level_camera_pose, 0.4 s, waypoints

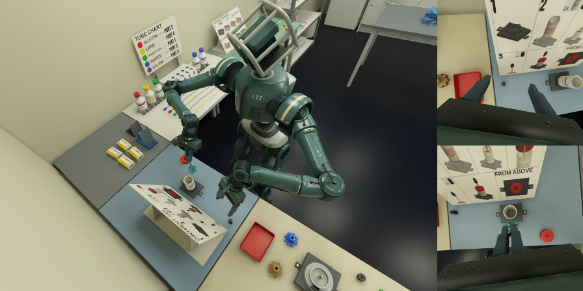R -218 832 584, -18 94 -30, -87 -1 49, 7. L -46 838 343, -36 90 -24, -55 1 84, 80. Base. Camera 1060, -7 78 62, 100 8 0
R445708396482594470413499549007 L489710336464590476445501584080 B500500500

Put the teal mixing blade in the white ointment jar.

R440713386482593469413500549000
